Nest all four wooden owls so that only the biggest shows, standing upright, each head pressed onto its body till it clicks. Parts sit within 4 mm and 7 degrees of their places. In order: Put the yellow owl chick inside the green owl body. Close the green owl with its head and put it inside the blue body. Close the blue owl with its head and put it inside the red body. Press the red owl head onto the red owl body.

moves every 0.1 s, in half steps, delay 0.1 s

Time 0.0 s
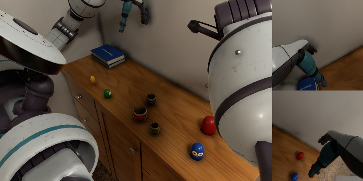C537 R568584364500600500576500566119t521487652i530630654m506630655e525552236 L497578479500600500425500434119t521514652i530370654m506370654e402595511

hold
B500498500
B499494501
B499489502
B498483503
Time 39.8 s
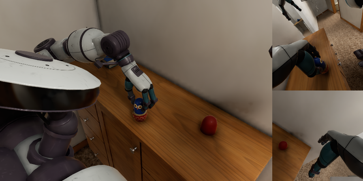C537 R595584334500600500572500569119t521487652i530630654m506630655e558552204 L501630397500600499419500559037t521472653i534415654m508415654e390608473

Li500499500m500499500
Lt500500499i500499500m500499500
Lt500502500i500497500m500497500
Lt500506500i500492500m500492500
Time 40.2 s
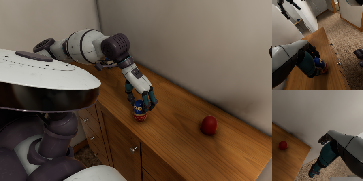C537 R595584334500600500572500569119t521487652i530630654m506630655e558552204 L501632397500600499419500559041t521474653i534413654m508413654e389608473

Lt500509500i500490500m501490500
Lt500506500i500493500m501493500
L500498500t500500501i500499500m501499500
L500488500t500500501i500498500m501498500
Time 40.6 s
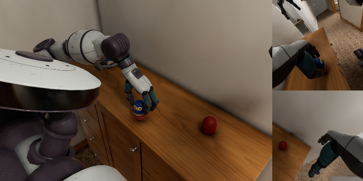C537 R595584334500600500572500569119t521487652i530630654m506630655e558552204 L501632397500600499419500559055t521481653i534405654m508405654e389608473

L502472499t501504500i500495500m500495500
L509452499t500508500i500491500m500491501
L524444496
L555456485
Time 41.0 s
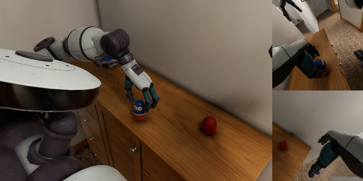C537 R595584334500600500572500569119t521487652i530630654m506630655e558552204 L502626397500600499419501559065t521485653i534400654m509399654e391606473

L586476477e606480504
L602494473e617484500
L608500474502498499500e614488494
L607502473e610492490
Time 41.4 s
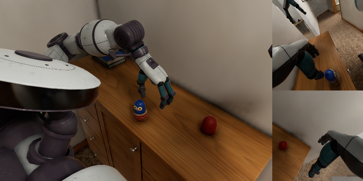C537 R595584334500600500572500569119t521487652i530630654m506630655e558552204 L517620393499600499419500559072t521488653i534396654m509396655e411601474

L606500471501498497500
L604498470501498497500
L604500470501496497500
L608500472e596486471
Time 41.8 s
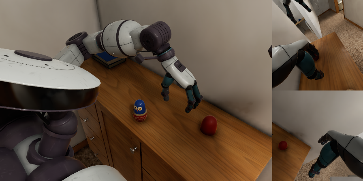C537 R595584334500600500572500569119t521487652i530630654m506630655e558552204 L539620387499600500419500558072t521488653i534396654m509396655e435600470

L605502474501498497500
L593508477501498497500
L574516482501498497500
L547522488501498497500
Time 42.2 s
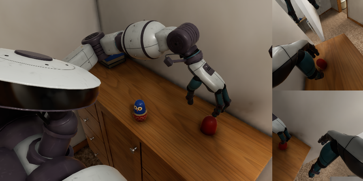C537 R595584334500600500572500569119t521487652i530630654m506630655e558552204 L558620382499600500418500557072t521488653i534396654m509396655e454598464

L524520493
L507512500
hold
hold
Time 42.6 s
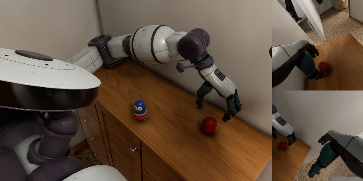C537 R595584334500600500572500569119t521487652i530630654m506630655e558552204 L567624379500600500417500556072t521488653i534396654m509396655e460600461

hold
L503522498
L503544498t501496500i500502500m500502500
L504558499t501493500i500505500m500505500e497526502
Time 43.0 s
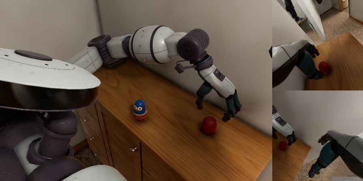C537 R595584334500600500572500569119t521487652i530630654m506630655e558552203 L568625379500600500417500556072t521488653i534396654m509396655e459601461

L504558499i500505500m500505500
L502552499t500495500i500505500m500506500
L499540498t500497500i500505500m500506500
L498524501t500497500i500505500m500506500
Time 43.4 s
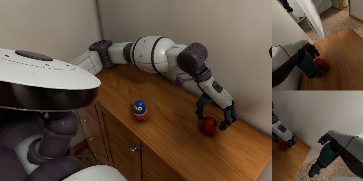C537 R595584334500600500572500569119t521487652i530630654m506630655e558552203 L568637379500600500417500556061t522482653i534401654m509401655e459607462

L498516501t500497500i500505500m500506500
Lt500496500i500505500m500506500
Lt500496500i500505500m500506500
L500500500t500501500i500505500m500500499
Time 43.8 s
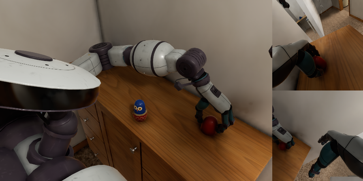C537 R595584334500600500572500569119t521487652i530630654m506630655e558552203 L568641379500600500417500556052t522479653i534406655m509408655e458609462

Lt500494499i499502500m500504499
Lt501480497i499507499m500509497
Lt502467492i498513497m500515495
L500498500t503465491i499515496m499516494
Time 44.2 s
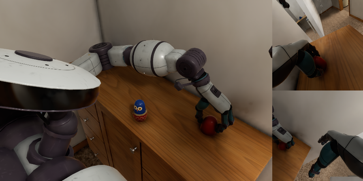C537 R595584334500600500572500569119t521487652i530630654m506630655e558552203 L568641379500600500417500556048t522478653i534409655m509409655e458609462

L500490500t503465491i498517496m499518494
L500474500
L498450501e504468499
L496428501500502500500t502465491e504458499
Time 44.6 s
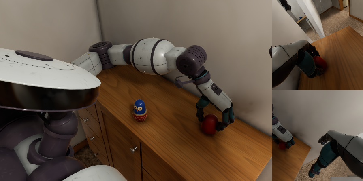C537 R595584334500600500572500569119t521487652i530630654m506630655e558552204 L568637379500600500417500556047t522477653i534409654m508410654e458608462

L488410503e500452500
L477402505500502500500e491446501
L457408511500502500500
L436422516500504500500
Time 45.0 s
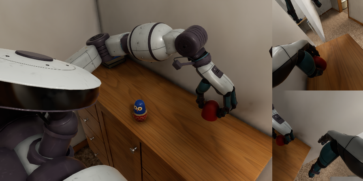C537 R595584334500600500572500569119t521487652i530630654m506630655e558552204 L564618380501600500418501557047t522477653i533409654m508410654e458598462

L413454521499504503500
L398476527499504503500e416494532
L392492528
L392498528499504503500
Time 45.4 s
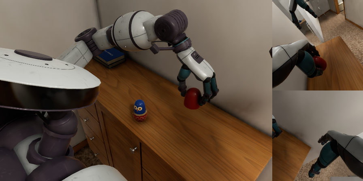C537 R595584334500600500572500569119t521487652i530630654m506630655e558552203 L546609385501600500420501559047t522477653i533409654m508410654e445594467

L390500529499504503500
L387502532499504503500e387510522
L387502532e384510517
L391504531499502503500e387512510
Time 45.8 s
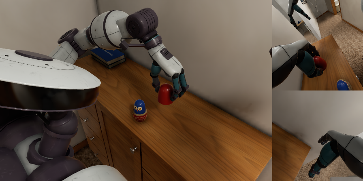C537 R595584334500600500572500569119t521487652i530630654m506630655e558552203 L523609391501600500421501561047t522477653i533409654m508410654e423597473

L403508528499504503500e395514504
L419510522
L445514515
L469514508
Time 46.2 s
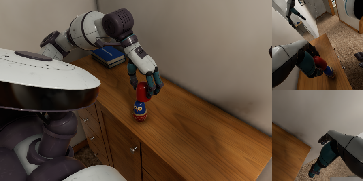C537 R594584334500600500572500569119t521487652i530630654m506630655e558553203 L503610396501600500422501563047t522477653i533409654m508410654e400599474

L488510503
hold
hold
hold
